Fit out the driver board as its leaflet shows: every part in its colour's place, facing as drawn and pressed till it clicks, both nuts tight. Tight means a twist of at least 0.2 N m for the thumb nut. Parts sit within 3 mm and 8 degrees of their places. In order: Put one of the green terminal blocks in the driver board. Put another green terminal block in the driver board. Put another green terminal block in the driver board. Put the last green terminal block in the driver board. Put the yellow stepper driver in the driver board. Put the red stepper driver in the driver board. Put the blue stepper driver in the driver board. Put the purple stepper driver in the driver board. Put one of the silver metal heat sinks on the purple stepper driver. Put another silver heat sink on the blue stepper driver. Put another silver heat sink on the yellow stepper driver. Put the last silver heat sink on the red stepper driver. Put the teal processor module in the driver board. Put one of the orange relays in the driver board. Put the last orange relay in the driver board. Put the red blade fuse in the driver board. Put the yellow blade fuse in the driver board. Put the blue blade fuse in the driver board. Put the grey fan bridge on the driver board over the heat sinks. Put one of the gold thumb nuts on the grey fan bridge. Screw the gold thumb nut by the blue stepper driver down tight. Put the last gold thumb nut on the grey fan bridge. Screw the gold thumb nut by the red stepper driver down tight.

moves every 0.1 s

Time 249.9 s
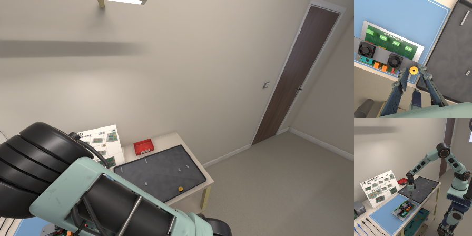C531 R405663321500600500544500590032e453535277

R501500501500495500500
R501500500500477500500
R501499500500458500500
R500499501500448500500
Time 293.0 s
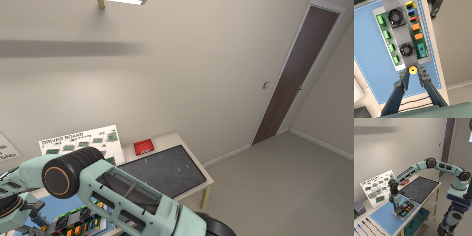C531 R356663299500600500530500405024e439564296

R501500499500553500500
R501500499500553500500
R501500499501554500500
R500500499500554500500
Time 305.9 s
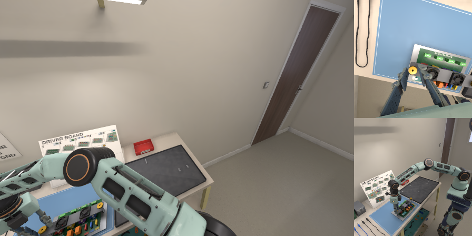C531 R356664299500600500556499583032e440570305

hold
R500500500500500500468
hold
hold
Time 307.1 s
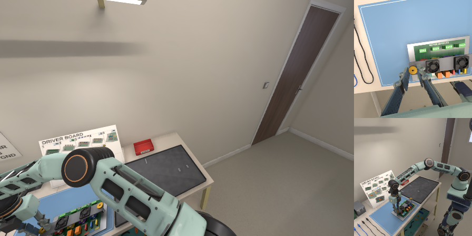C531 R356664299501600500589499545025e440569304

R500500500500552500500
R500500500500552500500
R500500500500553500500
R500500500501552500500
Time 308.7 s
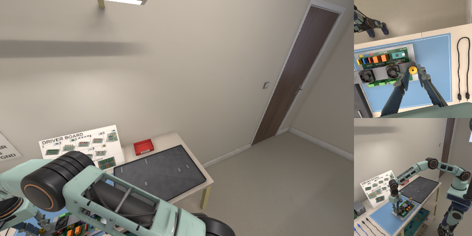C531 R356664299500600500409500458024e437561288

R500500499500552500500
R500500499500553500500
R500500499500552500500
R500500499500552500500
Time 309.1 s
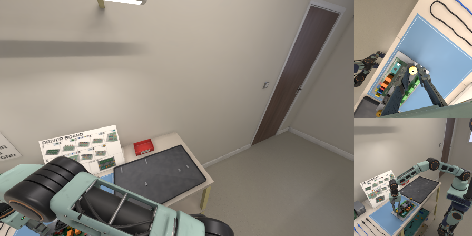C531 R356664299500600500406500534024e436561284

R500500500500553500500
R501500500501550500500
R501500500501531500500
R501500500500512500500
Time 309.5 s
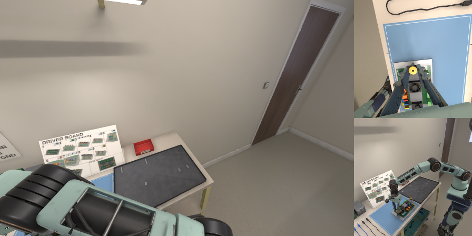C531 R356664299500600501446499584025e436561280

hold
hold
R500500499500500500511
hold
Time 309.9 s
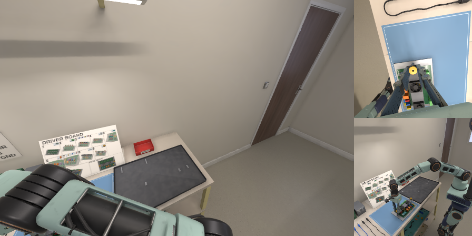C531 R356664299500600501447499585025e436561279

hold
hold
hold
hold
R500489501
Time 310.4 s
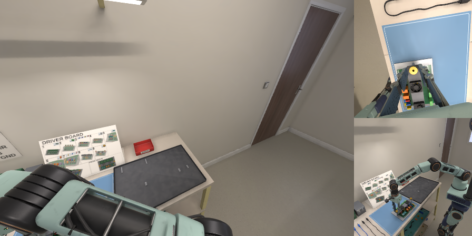C531 R356664299500600501447500585036e436561279

R501477501
R506467502
R513466502500500499520
R522470505
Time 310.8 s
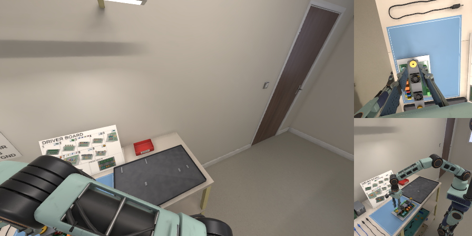C531 R359652299500600501447500585036e440553279

R531476508500500500539
R539482510
R543485511500500499538
R543487511
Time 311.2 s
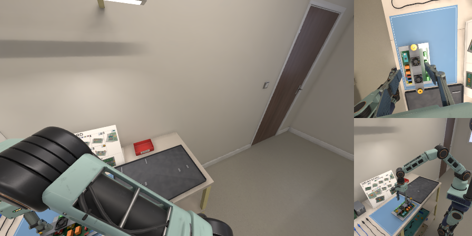C531 R375643303500600501447499585082e451536279

R541488511500500499517
R532490508
R521494505
R510498503
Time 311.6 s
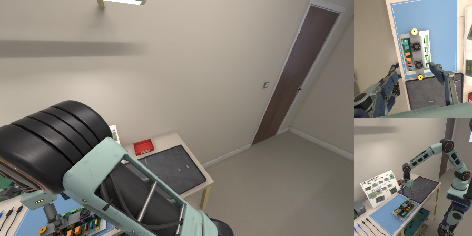C531 R389639307500600501447499585099e461527279

R504499502
hold
R500500500
hold
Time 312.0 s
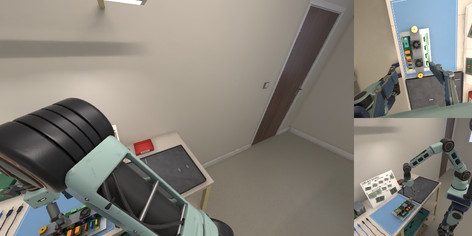C531 R390638307500600501447500585099e462526279

hold
hold
hold
hold
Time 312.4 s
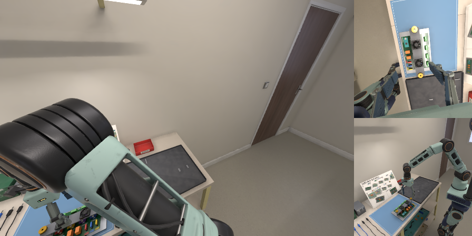C531 R390639307500600501447500585099e462527279

hold
hold
hold
hold
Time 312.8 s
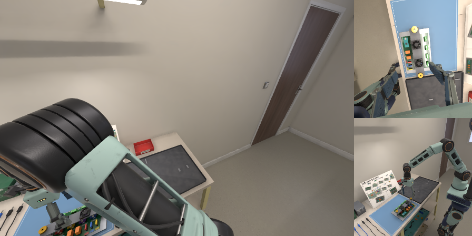C531 R390639307500600501447500585099e462527279

done
